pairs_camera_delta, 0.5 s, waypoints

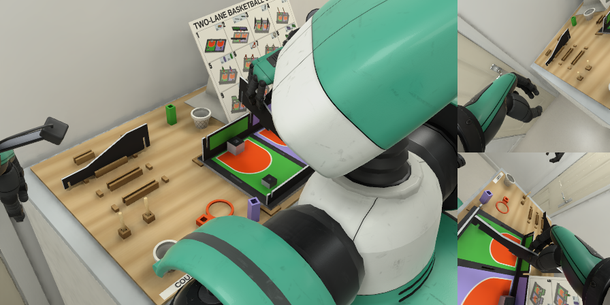R 81 -117 1025, -18 66 73, -85 26 -45, 1, tips 14 38 124, 22 54 125, 4 54 126, -10 40 66, -22 39 60. L -321 79 649, 0 78 62, 41 57 -71, 24, tips 15 -27 124, 24 -67 125, 6 -66 125, -10 -40 66, -22 -40 59. Base. Camera 707, 0 -78 -62

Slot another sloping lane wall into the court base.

R: position x=+34 y=-2 z=+12 rotation rx=+0.1 ry=-6.6 rz=-5.6 grip=-1 thumb thumb_x=+2 thumb_y=+8 thumb_z=-3 index index_x=-1 index_y=-5 index_z=-2 middle middle_x=+0 middle_y=-3 middle_z=-1 ring ring_x=+0 ring_y=+0 ring_z=+0 little little_x=+0 little_y=+0 little_z=+0 | L: grip=+1 thumb thumb_x=+0 thumb_y=+0 thumb_z=+0 index index_x=+0 index_y=+0 index_z=+0 middle middle_x=+0 middle_y=+0 middle_z=+0 ring ring_x=+0 ring_y=+0 ring_z=+0 little little_x=+1 little_y=+0 little_z=+0 | base forward=+0 left=+0 turn_left=+0.0
